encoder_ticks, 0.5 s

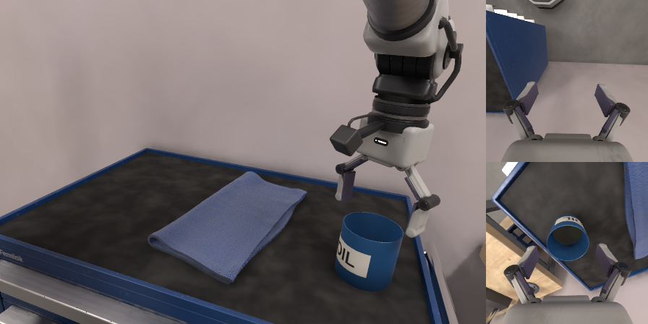R joints 131 39 60 -26 -66 14, 591 -598 99, 0 0 -100, 56 83 0, 96. L joints 151 0 94 0 -57 0, 563 247 199, 0 0 -100, 0 100 0, 96. Torso joints 698. Camera 150 -551 321, 88 30 -36, 34 -94 5
3539,2487,2730,1749,1292,2208,96,3764,2049,3114,2048,1400,2048,96,698

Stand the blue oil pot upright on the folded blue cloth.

3490,2491,2736,1764,1344,2200,96,3764,2049,3115,2047,1400,2048,96,698
